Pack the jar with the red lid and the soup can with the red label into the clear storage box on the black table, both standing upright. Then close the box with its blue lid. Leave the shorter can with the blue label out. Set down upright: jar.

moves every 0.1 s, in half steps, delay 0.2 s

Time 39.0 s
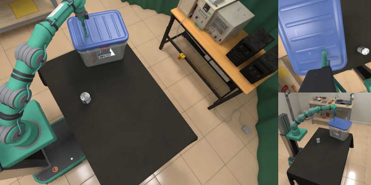C566 R436740452501600506532505405000e397674360

R502528502
R502522502502500498500
R502518502
R502512502
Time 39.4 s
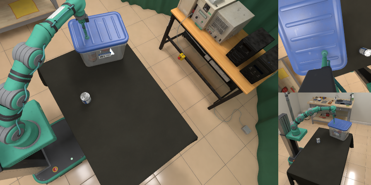C566 R436746452503600507532506405000e396672358

R504508506
R506504508
R506502510
R506502508
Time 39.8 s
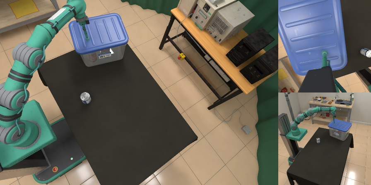C566 R437749452503600507532506405000e396673359

R504506506
R504508504
R502510504498500500500
R502510504494500500500
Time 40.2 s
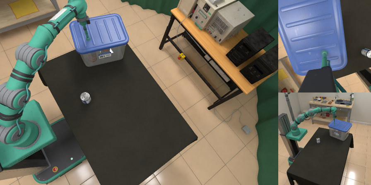C566 R437751454503600507532506405000e397676360

R502510504494500500500
R502510504496500500500
R502512502
R502512502
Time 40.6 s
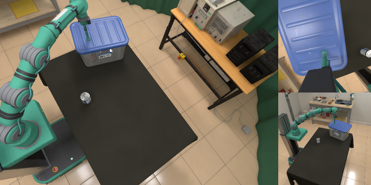C566 R437753454502600503532502405000e398681364

hold
hold
hold
R502512502500498502530
hold
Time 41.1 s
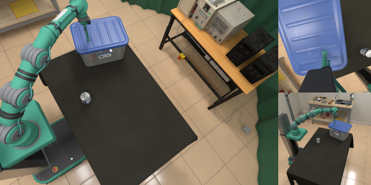C566 R437754454503600502531501405000e398682364

hold
hold
R500502498500500502500
hold
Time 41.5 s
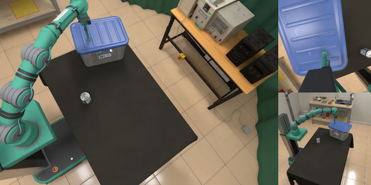C566 R437755455502600502532501405040e398683365

R500500496
R500490496
R500474496
R496452488
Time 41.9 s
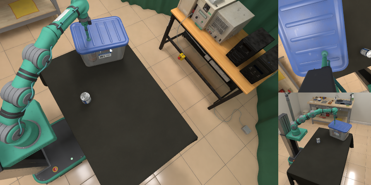C566 R438755455501600502532502405040e398683365

R492430478
R486424464
R480436454
R478446452
